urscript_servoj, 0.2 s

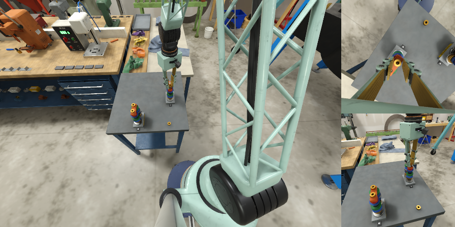R joints -16 33 120 -1 27 168, 650 181 196, 0 0 -100, -48 88 0, 32. Torso joints 260. Camera 48 207 793, 51 -3 -86, -5 -100 0
servoj([-0.2854, 0.5691, 2.0932, -0.0088, 0.4770, 2.9328])
rq_move(209)
set_torso([0.260])

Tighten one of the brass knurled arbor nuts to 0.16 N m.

servoj([-0.2801, 0.5685, 2.0955, 0.0086, 0.4727, 2.9033])
rq_move(198)
